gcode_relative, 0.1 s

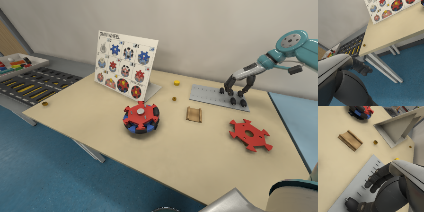R 440 -528 74, -8 -9 -99, 65 75 -12, 31, tips 15 24 124, 24 70 126, 6 70 125. L 314 440 173, 0 0 -100, -99 17 0, 96, tips 15 13 123, 24 -101 126, 6 -106 125. Base. Head -23 44. Camera 203 -32 382, 66 -27 -70, -38 -92 0

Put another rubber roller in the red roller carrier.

T1 G91 G1 X0.0 Y0.0 Z0.0 A0.0 B0.0 C0.0 S31.8
